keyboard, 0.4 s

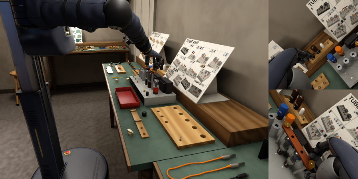R 104 270 954, 7 100 6, 72 -9 68, 31, tips 15 24 124, 23 70 125, 6 70 125, -10 40 66, -21 39 60. L -16 135 1245, 0 100 0, -100 0 -6, 96, tips 15 12 123, 21 -106 124, 4 -106 125, -13 -107 122, -28 -104 102. Base. Camera 450, 0 38 92, 100 0 0

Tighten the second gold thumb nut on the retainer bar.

R> d1 q18
